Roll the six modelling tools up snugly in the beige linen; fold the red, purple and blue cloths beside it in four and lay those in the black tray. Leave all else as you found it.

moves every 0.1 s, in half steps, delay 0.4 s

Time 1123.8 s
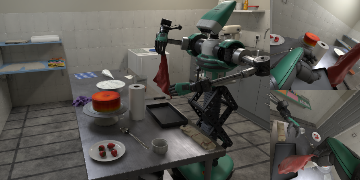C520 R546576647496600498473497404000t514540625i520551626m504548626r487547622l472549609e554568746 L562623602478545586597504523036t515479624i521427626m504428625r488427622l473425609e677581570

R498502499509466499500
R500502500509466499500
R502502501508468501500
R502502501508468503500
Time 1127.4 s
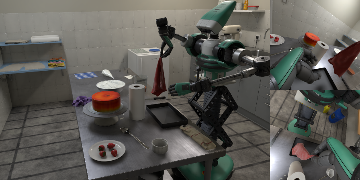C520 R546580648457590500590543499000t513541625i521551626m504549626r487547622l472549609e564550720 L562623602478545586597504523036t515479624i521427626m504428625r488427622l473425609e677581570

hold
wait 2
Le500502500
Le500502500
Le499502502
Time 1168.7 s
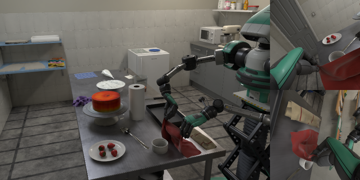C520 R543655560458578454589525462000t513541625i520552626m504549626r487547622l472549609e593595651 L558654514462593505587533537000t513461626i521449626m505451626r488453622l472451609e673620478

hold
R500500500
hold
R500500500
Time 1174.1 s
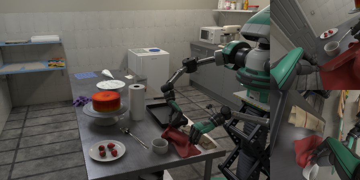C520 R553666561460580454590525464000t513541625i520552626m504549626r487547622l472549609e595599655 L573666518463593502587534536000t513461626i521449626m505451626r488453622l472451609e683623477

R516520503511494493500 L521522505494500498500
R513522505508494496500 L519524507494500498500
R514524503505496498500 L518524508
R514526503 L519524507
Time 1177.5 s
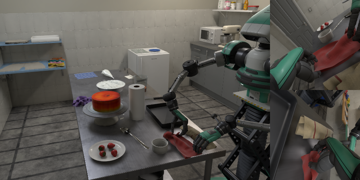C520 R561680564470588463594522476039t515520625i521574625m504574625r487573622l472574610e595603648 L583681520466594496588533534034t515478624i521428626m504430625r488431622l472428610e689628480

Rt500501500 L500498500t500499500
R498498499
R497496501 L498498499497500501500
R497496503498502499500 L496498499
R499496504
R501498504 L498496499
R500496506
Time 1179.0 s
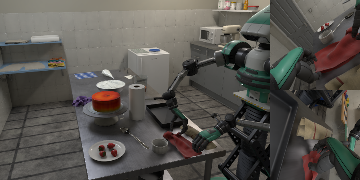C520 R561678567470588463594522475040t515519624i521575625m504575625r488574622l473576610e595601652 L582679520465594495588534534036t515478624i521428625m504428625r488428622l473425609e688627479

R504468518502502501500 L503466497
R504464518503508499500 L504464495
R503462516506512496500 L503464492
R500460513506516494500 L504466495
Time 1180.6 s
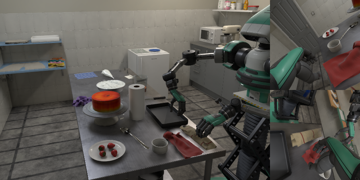C520 R560651579473596491579517441040t515519624i521575625m504575625r488574622l473576610e595587664 L585654516465594495588534534036t515478624i521428625m504428625r488428622l473425609e689617471

hold
hold
Lt500501500i500499500m500499500r500499500l500499500
R502498501500502500500 L497502501t500507500i500494500m500494500r500493500l500494500
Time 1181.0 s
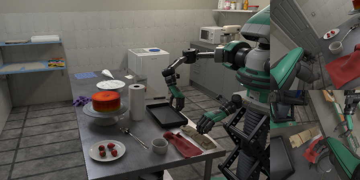C520 R559646581475597498573517433040t515519624i521575625m504575625r488574622l473576610e595585664 L585650516465594495588534534036t515478624i521428625m504428625r488428622l473425609e689616471

R503494503498508499500 L495504502t500512500i500488500m500488500r500488500l500488500
R504490508497516497500 L490506503499500502500t500516500i500485500m500485500r500484499l501488500
R505488510495522496500 L488510504
R509486512494528494500 L485514507497500501500
R511482512494532494500e517488536 L482516509t500502500l500499500
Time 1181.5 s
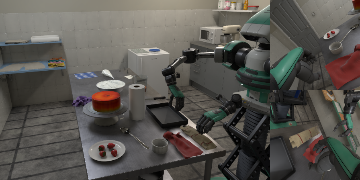C520 R559646581476597498571517432040t515519624i521575625m504575625r488574622l473576610e595585665 L584650516465594495588534534043t515482624i521424625m504424626r488424622l472421609e688617471

R510482514494534494500 L480516508497500501500
R510482514494534494500 L481516506497500503500l499499500
R510482514494536492500 L481518506497500503500l499498499
R510480514494536494500 L481518506497500501500
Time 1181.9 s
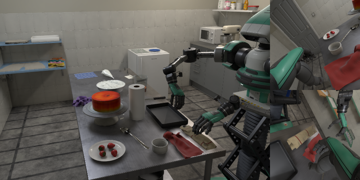C520 R560643583479598499559512420040t515519624i521575625m504575625r488574622l473576610e598583671 L581653517464593494587535533070t515496624i521411625m504411626r488410621l473411609e686619473

R507480515492534493500 L480516508497500501500
R507482515492534493500 L480516508497500501500l500499500
R507482515494534494500 L478518507497500501500
R508482513494534494500 L478516507497500503500
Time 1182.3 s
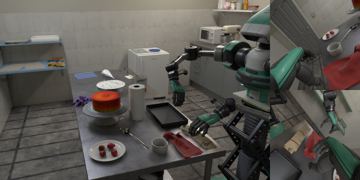C520 R563639586484599500534505406040t515519624i521575625m504575625r488574622l473576610e603582679 L577657519463593492587537532070t515496624i521411625m504411626r488410621l472409608e683622476

R508482513494534494500 L478516507497500503500
R508482513494534494500 L478516507497500501500
R509482516494534494500 L478516507497500501500
R509482516494536494500 L480514508497500501500
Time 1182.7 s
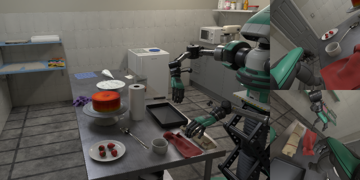C520 R565635589488599498510499400040t515519624i521575625m504575625r488574622l473576610e608581685 L572661520462592490587539532070t515496624i521411625m504411625r488410621l472408608e680625479

R510480514494536494500 L482514509497500503500e481504512
R510482514494534494500 L482514509497500503500
R510484514494532494500 L483518505497500501500
R508484513493532495500 L483520505497500501500
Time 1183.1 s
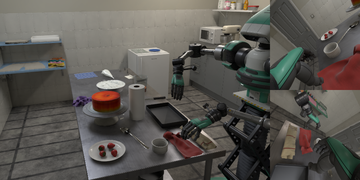C520 R566632592492600496488495401040t515519624i521575625m504575625r488574622l473576610e613580691 L568664522462592489586540531070t515496624i521411625m504411625r488410621l472408608e676627483

R508484513492530497500 L487524506
R508486513494528500500 L492528506
R506488513493526502500 L496530505
R507488511494524504500 L499530504
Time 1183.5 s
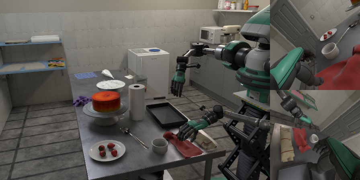C520 R568628595495600493463492407040t515519624i521575625m504575625r488574622l473576610e619579696 L564667523460591487586542530070t515496624i521411625m504411626r488410621l472408608e673628485

R507490509494520504500 L499528502
R506490508495518502500 L499524502
R502492505497514503500 L499516502
R503496503497508501500 L501510503
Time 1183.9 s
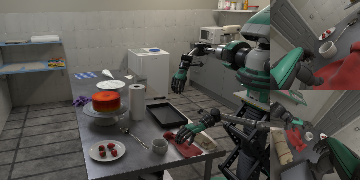C520 R570626597492599489446487417040t515519624i521575625m504575625r488574622l473576610e624579699 L563673524460591486586542530070t515496624i521411625m504411626r488410621l472408608e672630488

R502498501
L500502500
hold
hold
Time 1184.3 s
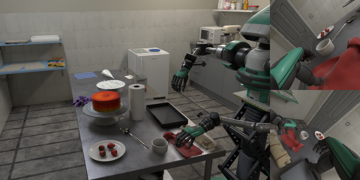C520 R571624599489598487436482425040t515519624i521575625m504575625r488574622l473576610e627579701 L562678525460591486586542530070t515496624i521411625m504411625r488410621l472408608e673631489

hold
hold
L500500500498498499500
L500502500
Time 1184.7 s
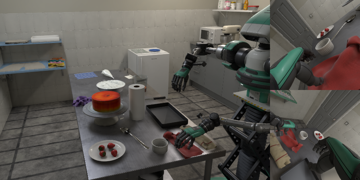C520 R571624599489598486436482425040t515519624i521575625m504575625r488574622l473576610e627579701 L562678525460591486586542530070t515496624i521411625m504411625r488410621l472408608e673632490

hold
L502502501
L502502501
L500504500
hold
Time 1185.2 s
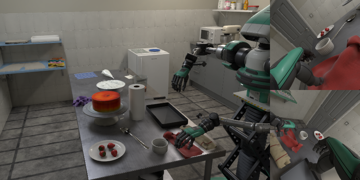C520 R571624599489598486436482425040t515519624i521575625m504575625r488574622l473576610e627579701 L562679524460591485585542530070t515496624i521411625m504411625r488410621l472408608e672632490

L501504496
L503502492
L505502487
L507502481
L507502479t500502500
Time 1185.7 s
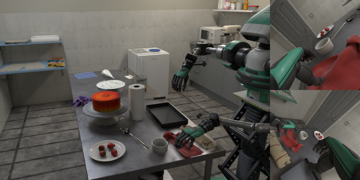C520 R571624599489598486436482425040t515519624i521575625m504575625r488574622l473576610e627579701 L562679525460591485586542530069t515495624i521411625m504411625r488410621l472408608e672632490

L507502479
L507502481t499502500
L505502479t499502500
L506502477t499503500
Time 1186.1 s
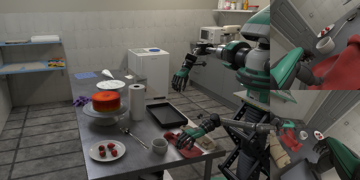C520 R571624599489598486436482425040t515519624i521575625m504575625r488574622l473576610e627579701 L564679521461591485586542530068t516494624i521411625m504411625r488410621l472408608e674631488

L507502479
L507502479t498503500
L507502479
L507502479
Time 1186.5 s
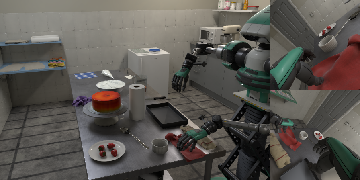C520 R571624599489598486436482425040t515519624i521575625m504575625r488574622l473576610e627579701 L565679518461591486586542530069t516495625i521411625m504411626r488410621l472408608e676630486

L509502480
L506502483t499501499
L504502489
hold
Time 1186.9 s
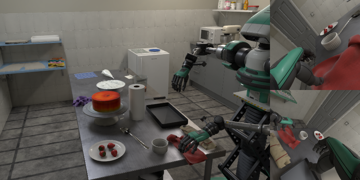C520 R571624599489598486436482425040t515519624i521575625m504575625r488574622l473576610e627579701 L566679514461591486586542530070t515496625i521411625m504411626r488410621l472408608e679629484

hold
hold
hold
hold
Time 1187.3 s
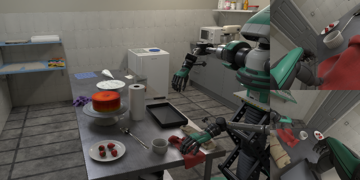C520 R571624599489598486436482425040t515519624i521575625m504575625r488574622l473576610e627579701 L567679511461591486586542530070t515496624i521411625m504411625r488410621l472408608e680628483

Lt500501501
hold
hold
L501498498t500503500i500498500m500498500r500498500l500499499
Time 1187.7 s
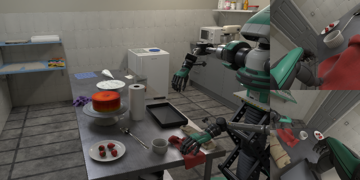C520 R571624599489598486436482425040t515519624i521575625m504575625r488574622l473576610e627579701 L567679511461591485586542530070t515496624i521411625m504411625r488410621l472408608e680628483

L501494498t500509499i500492500m500492499r500493500l500494498
L499486497t500516498i500487500m500487500r500488500l500490495
L499480497502500501500t500516497i500491500m500487500r500491500l500490495
L501476496503496499500t500507499r500493500l500495497
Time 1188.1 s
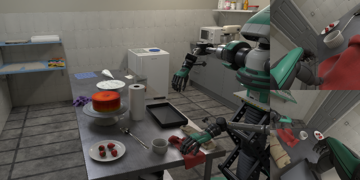C520 R571624599489598486436482425040t515519624i521575625m504575625r488574622l473576610e627579701 L567679511461591485586542530071t515496625i521411625m504411626r488409621l472408608e680628482

L505476493506492496500i500497500r500496500l500497499
L506476489508486490500t501498501
L509480486512480485500
L510482484512478483500
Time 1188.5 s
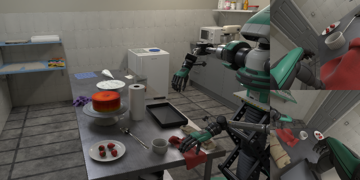C520 R571624599489598486436482425040t515519624i521575625m504575625r488574622l473576610e627579701 L567675510461591486585541532096t514513622i521399625m504396625r488398621l472398603e680627481

L510484482513476481500
L511484481513474481500
L511484481513474481500e478490501
L511484481513476481500
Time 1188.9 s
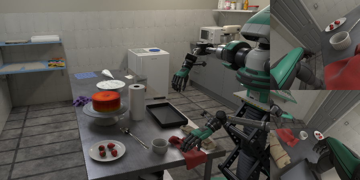C520 R571624599489598486436482425040t515519624i521575625m504575625r488574622l473576610e627579701 L569671508471595489584531545096t515511623i521396625m504395625r487395621l472397603e679626481

L509484480513476481500
L511484481513474481500
L511486481513474481500
L513488481515474482500
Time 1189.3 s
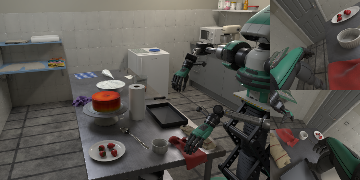C520 R571624599489598486436482425040t515519624i521575625m504575625r488574622l473576610e627579701 L572668504486599494577515562096t515511623i521396625m504395625r487395621l472397603e675625481

L511488481517476483500
L511492481518476485500
L509496480519476488500
L508498482522476491500
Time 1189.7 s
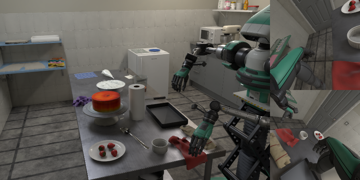C520 R571624599489598486436482425040t515519624i521575625m504575625r488574622l473576610e627579701 L575665500499600503565498576096t515511623i521396625m504395625r487395621l472397603e671624483

L508500484523478493500
L508504482523478493500
L506504483523476493500
L508502484523476493500
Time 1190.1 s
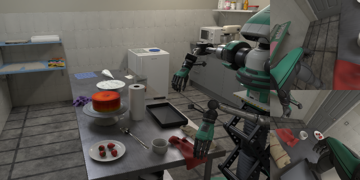C520 R571624599489598486436482425040t515519624i521575625m504575625r488574622l473576610e627579701 L578664497506598518550481585096t515511623i521396625m504395625r487395621l472397603e669624484

L508502484523478493500
L508502484523478493500
L508502484524476491500
L510502484524476491500
